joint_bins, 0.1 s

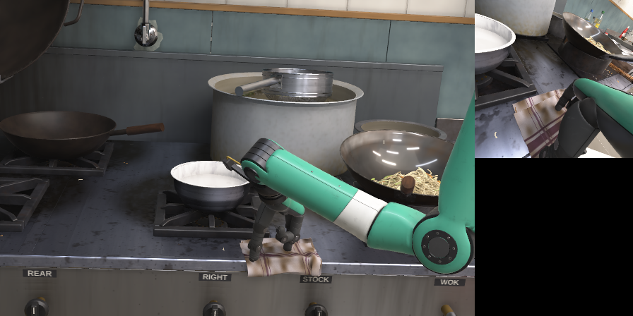R joints -8 4 100 -36 -101 98, 564 -60 824, 18 4 -98, -9 -99 -6, 58, tips 21 5 153, 21 111 155, 9 55 93. Camera -270 1067 1442, 62 -73 -29, -75 -66 6

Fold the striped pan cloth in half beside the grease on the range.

126 131 125 128 128 130 121 127 129 129 128 128 128 128 128 128
